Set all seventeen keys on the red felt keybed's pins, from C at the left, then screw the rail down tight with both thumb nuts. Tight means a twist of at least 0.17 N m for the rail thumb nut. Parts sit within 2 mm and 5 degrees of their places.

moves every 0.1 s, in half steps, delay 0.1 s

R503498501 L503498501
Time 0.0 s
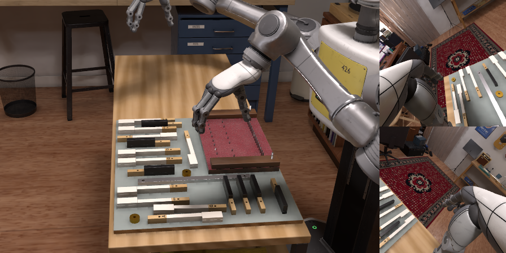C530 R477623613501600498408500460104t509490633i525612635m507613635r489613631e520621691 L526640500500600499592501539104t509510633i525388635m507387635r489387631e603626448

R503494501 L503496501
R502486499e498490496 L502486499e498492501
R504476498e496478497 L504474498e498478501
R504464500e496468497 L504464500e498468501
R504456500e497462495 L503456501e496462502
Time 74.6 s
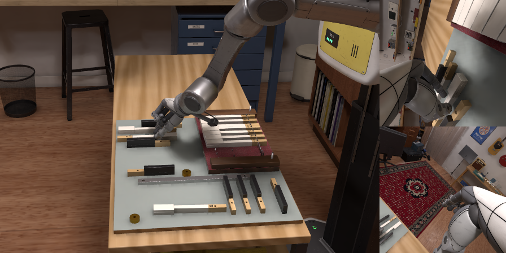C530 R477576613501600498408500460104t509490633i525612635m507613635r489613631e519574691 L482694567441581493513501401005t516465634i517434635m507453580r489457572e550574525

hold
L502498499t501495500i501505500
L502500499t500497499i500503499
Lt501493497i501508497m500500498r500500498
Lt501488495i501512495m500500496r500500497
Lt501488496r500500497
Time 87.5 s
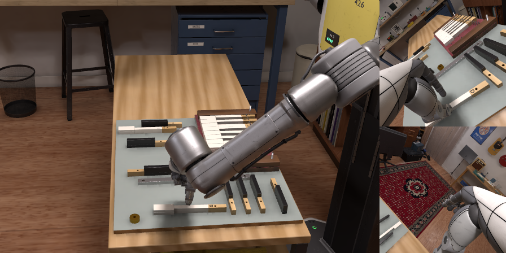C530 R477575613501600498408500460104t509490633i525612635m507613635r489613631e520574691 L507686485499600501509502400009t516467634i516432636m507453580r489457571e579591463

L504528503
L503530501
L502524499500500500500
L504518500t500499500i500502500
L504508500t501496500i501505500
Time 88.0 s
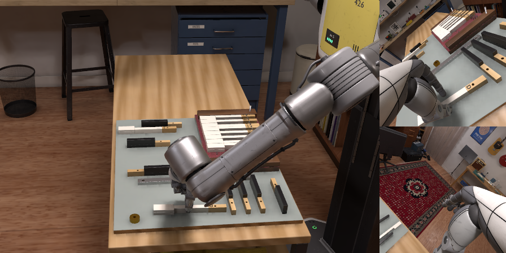C530 R477576613501600498408500460104t509490633i525612635m507613635r489613631e520574691 L507693486499600501509501400009t516467634i516432636m507453580r489457571e578597464

Lt501495500i501506500
L502498499t501495500i501507500
Lt501495500i501506500
Lt500498499i500503499
Lt501494498i501508497m500500499r500500499
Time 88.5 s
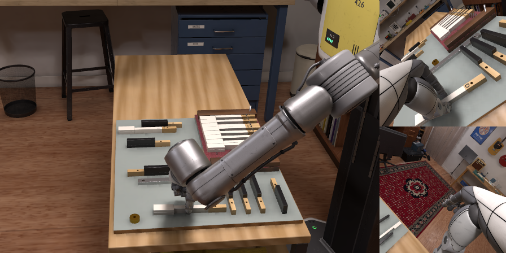C530 R477575613501600498408500460104t509490633i525612635m507613635r489613631e520574691 L507694486499600501509501400002t516463635i517437637m507453580r489457571e578598464

Lt501489496i502512495m500500496r500500497
Lt501486496i502513495
L504494500t501486495i502513495m500500497r500500497
L504486500t501486496m500500497r500500497
L503470501t501486496m500500497r500500497
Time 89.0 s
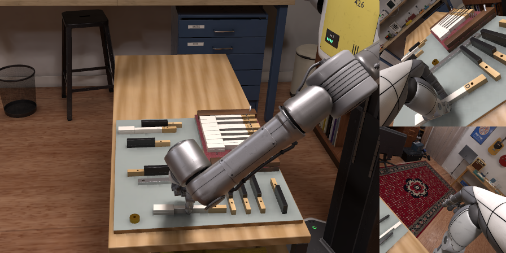C530 R477576613501600498408500460104t509490633i525612635m507613635r489613631e520574691 L507694485499600501509501400000t516463634i517439635m507453576r489457568e578597464

L501450502t501487496m500500497r500500497
L511438519t501487496m500500497r500499497
L527436543500498500500t501487496m500500497r500499497
L543452568t501487496m500500497r500499497
L557476588503498501500t501487496m500500497e517458490
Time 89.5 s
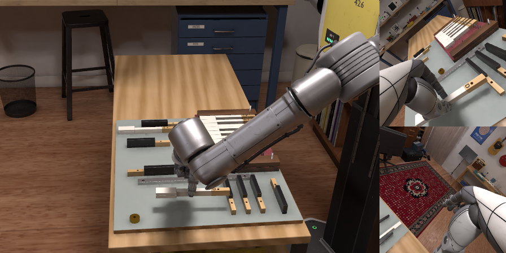C530 R477576613501600498408500460104t509490633i525612635m507613635r489613631e520574691 L510682490499600500510500401000t516462634i517439635m507452572r489456563e582586461

L562494601504496500500t501487496m500499497r500499498e513470494
L563500603504496500500t501486496
L563502603t501486496r500498499
L563500603503498501500t501487496
L563500603503496501500t501487496
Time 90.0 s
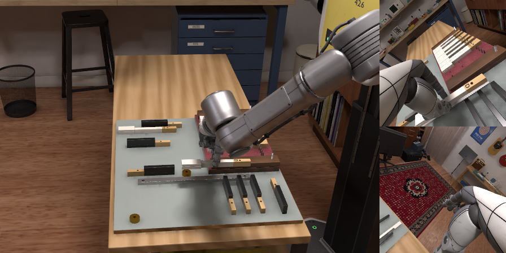C530 R477576613501600498408500460104t509490633i525612635m507613635r489613631e520574691 L525679516498600502513502401001t516462634i517439636m507451568r489454561e585576460

L562500601504496500500t501487496
L556502591t501487496
L547504577503498501500t501487496
L532512555503498501500t501487496
L518520529t501487496
